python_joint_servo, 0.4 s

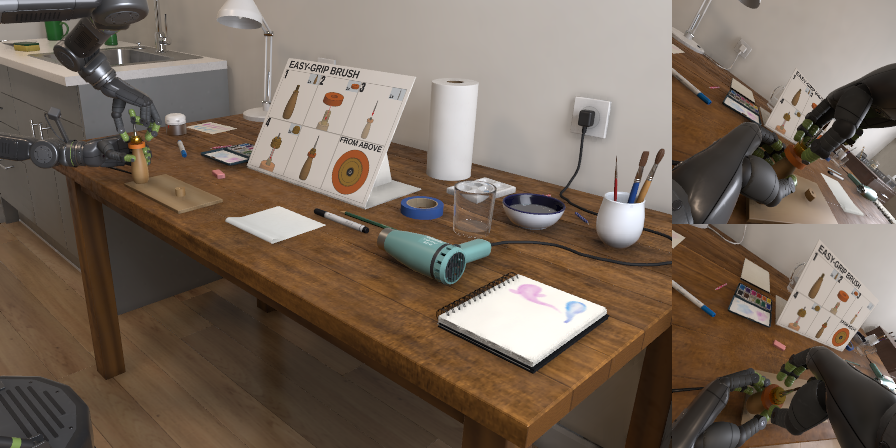R joints 94 16 -114 104 53 -83 121, 469 -49 121, -1 0 -100, 92 -40 -1, 35, tips 15 21 124, 24 71 126, 6 71 125, -10 41 62, -21 39 57. L joints 17 21 -50 86 35 8 70, 464 -47 73, 18 -98 -12, -98 -16 -13, 22, tips 15 -30 124, 20 -66 125, 4 -68 125, -12 -68 121, -28 -65 109. Torso joints 312. Base. Camera -193 -1395 476, 64 67 -37, 72 -69 0
right.servo_j([1.649, 0.281, -1.998, 1.813, 0.928, -1.450, 2.107])
right.gripper.move(0.035)
right.move_thumb(0.015, 0.021, 0.124)
right.move_index(0.024, 0.071, 0.126)
right.move_middle(0.006, 0.071, 0.125)
right.move_ring(-0.010, 0.041, 0.062)
right.move_little(-0.021, 0.039, 0.057)
left.servo_j([0.291, 0.375, -0.877, 1.510, 0.619, 0.142, 1.224])
left.gripper.move(0.022)
left.move_thumb(0.015, -0.030, 0.124)
left.move_index(0.020, -0.066, 0.125)
left.move_middle(0.004, -0.068, 0.125)
left.move_ring(-0.012, -0.068, 0.121)
left.move_little(-0.028, -0.065, 0.109)
torso.move(0.312)
base.move(0.000, 0.000, 0.000)

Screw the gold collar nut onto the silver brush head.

right.servo_j([1.766, 0.500, -2.151, 1.904, 0.818, -0.748, 1.357])
right.move_thumb(0.015, 0.022, 0.124)
right.move_ring(-0.010, 0.040, 0.066)
right.move_little(-0.021, 0.039, 0.059)
left.servo_j([0.289, 0.375, -0.871, 1.519, 0.619, 0.133, 1.222])
left.gripper.move(0.007)
left.move_thumb(0.016, -0.053, 0.115)
left.move_index(0.021, -0.052, 0.121)
left.move_middle(0.004, -0.061, 0.123)
left.move_ring(-0.012, -0.066, 0.121)
left.move_little(-0.028, -0.066, 0.109)
torso.move(0.310)
